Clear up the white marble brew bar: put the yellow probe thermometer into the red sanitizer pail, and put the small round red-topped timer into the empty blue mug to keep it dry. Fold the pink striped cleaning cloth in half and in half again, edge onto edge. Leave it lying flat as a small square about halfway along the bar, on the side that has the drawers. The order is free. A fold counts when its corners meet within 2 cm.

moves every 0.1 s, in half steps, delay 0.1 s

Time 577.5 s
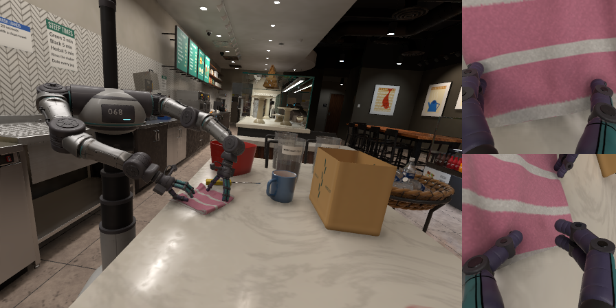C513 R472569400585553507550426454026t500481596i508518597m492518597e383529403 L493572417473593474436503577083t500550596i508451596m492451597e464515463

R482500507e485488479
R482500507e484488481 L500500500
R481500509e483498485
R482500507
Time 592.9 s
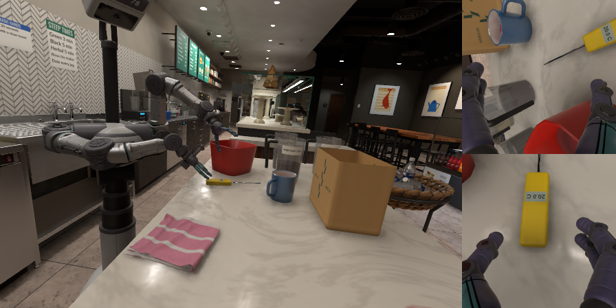C513 R482563444573566518524500403060t500464596i508535597m492535597e399545418 L498535458560566455440574530083t500550596i508451596m492451597e423483483

hold
R503508500
R504516501
R507522500
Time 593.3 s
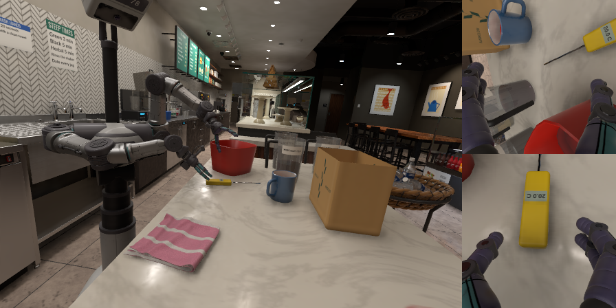C513 R482565444573566519525500403060t500464596i508535597m492535597e399546418 L498535458560566455440574530083t500550596i508451596m492451597e423483483

R509526501t500502500i500498500m500499500
R507526500t500504500i500497500m500498500
R504522501t500510500i500492500m500493500
R503516500t500501500i500498500m500498500
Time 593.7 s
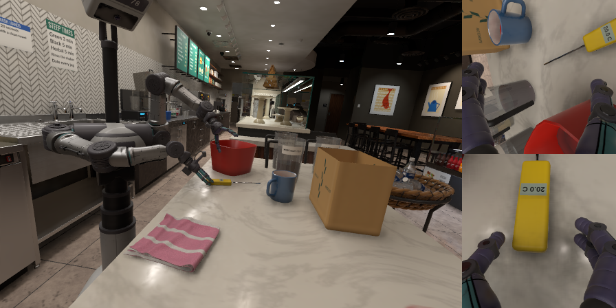C513 R484570444573566519525500403054t500468596i508532597m492533597e400548420 L498535458560566455440574530083t500550596i508451596m492451597e423483483

R503512500t500505500i500494500m500495500
Rt500497500i500502500m500501500
hold
hold
Rt500501500i500498500m500498500
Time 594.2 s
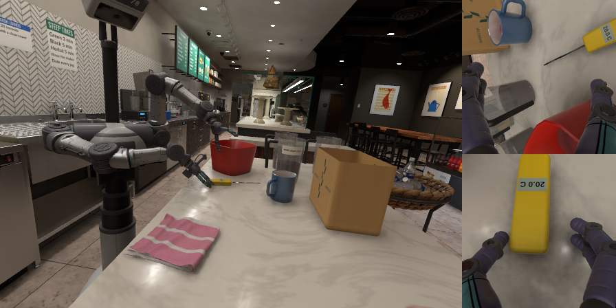C513 R484572444573566518525500403053t500468596i508532597m492532597e400549420 L498535458560566455440574530083t500550596i508451596m492451597e423483483

Rt500505500i500495500m500495500
hold
Rt500504500i500495500m500495500
R499502502t500503500i500495500m500495500
Rt500503500i500495500
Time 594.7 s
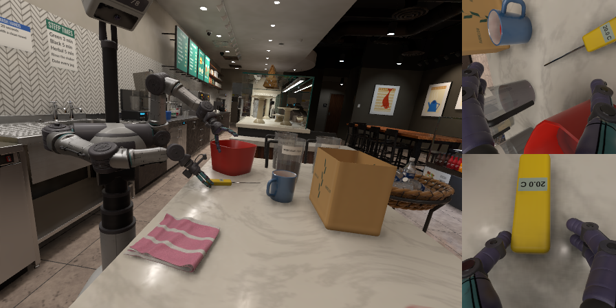C513 R484572444573566518525500403045t500472596i508526597m492531597e400549420 L498535458560566455440574530083t500550596i508451596m492451597e423483483

Rt500505500i500495500m500495500
Ri500495500
Rt500505500i500495500
Rt500505500i500495500m500499500
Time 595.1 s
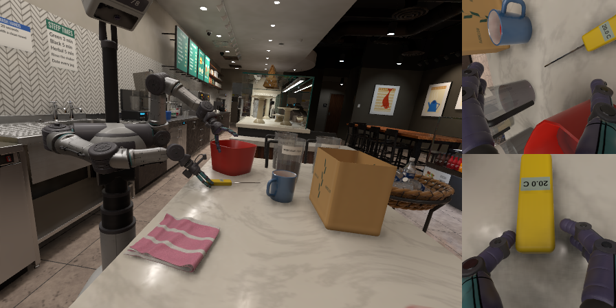C513 R484572444573566518525500403039t500476596i508521597m492531597e400549420 L498535458560566455440574530083t500550596i508451596m492451597e423483483

Rt500505500i500495500
Rt500506499i500495499m500494500
Rt500518493i500485495m500483498
Rt500529485i500476489m500473494
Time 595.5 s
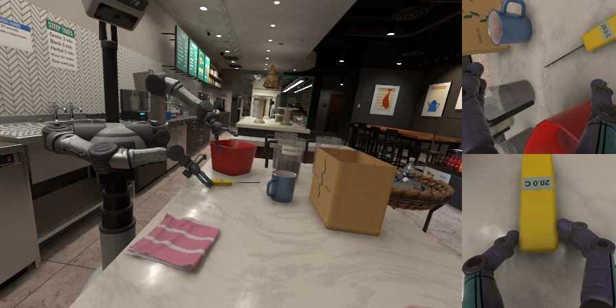C513 R484572444573566518525500403033t500480596i508520597m492530596e400549420 L498535458560566455440574530083t500550596i508451596m492451597e423483483

Rt500530482i500472486m500470492
Rt500529482i500465482m500480494
Rt500528483m500481495
hold
hold
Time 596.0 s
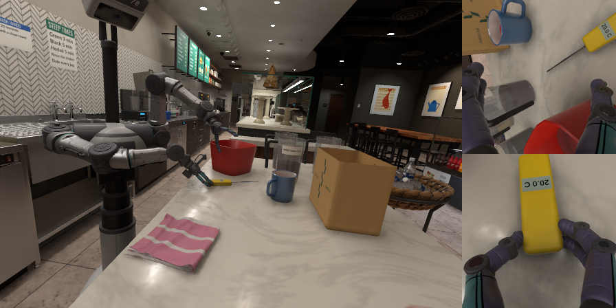C513 R484572444573566518524500403026t500484595i508521597m492522596e400549420 L498535458560566455440574530083t500550596i508451596m492451597e423483483

R497488500
R494474501
R492468501t500526486i500468484m500484496
R491466499t500521491i500472488m500490498
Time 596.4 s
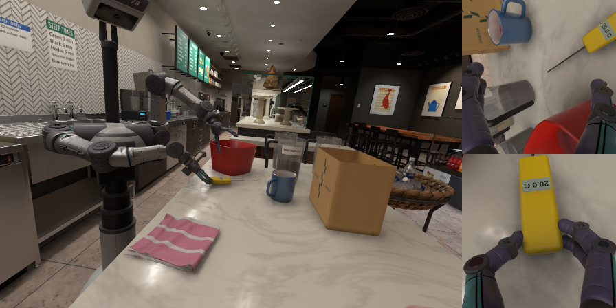C513 R483568444573566519525500403026t500484595i508520597m492521596e399547419 L498535458560566455440574530083t500550596i508451596m492451597e423483483

R491466499t500523489i500470486m500487497
R493470500t500526486i500468484m500484496
R496482499t500529483i500466482m500482495
R497492500
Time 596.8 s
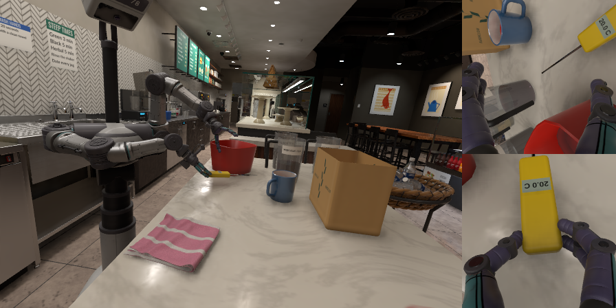C513 R482562444573566519524500403026t500483595i508520597m492521596e399544417 L498535458560566455440574530083t500550596i508451596m492451597e423483483

hold
hold
R497498500506508499500
R494494501512516501500
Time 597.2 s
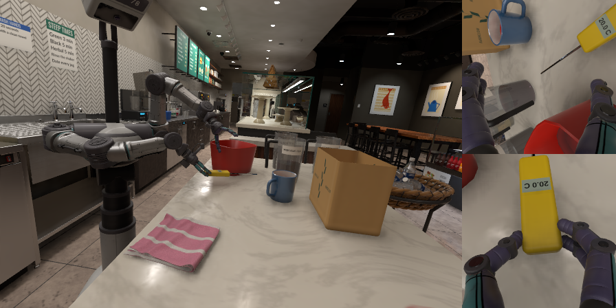C513 R481562444573566518523502403026t500483595i508520597m492521596e399544417 L498535458560566455440574530083t500550596i508451596m492451597e423483483

R489492502517522500500
R488492503520528500500
R488492503522530501500
R488490503522530501500
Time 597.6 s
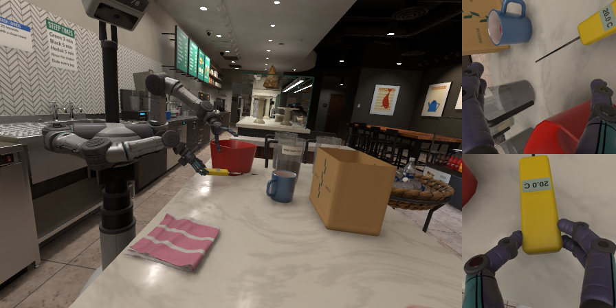C513 R479560444576564513504515401026t500483595i508520597m492521596e398545415 L498535458560566455440574530083t500550596i508451596m492451597e423483483

R485490504523530499500
R485490504523530499500
R488490503522530501500
R488492499522530501500
